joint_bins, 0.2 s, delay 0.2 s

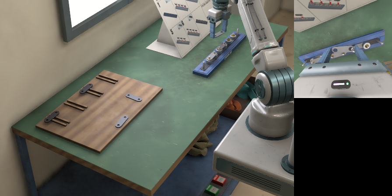R joints 43 52 -13 66 11 64 -42, 482 -492 90, -1 0 -100, -24 -97 0, 74. Torso joints 495. Base. Camera -254 1257 1058, 44 -69 -58, -85 -53 -2

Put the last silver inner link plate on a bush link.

136 134 130 118 128 131 108 147 127 128 128 128
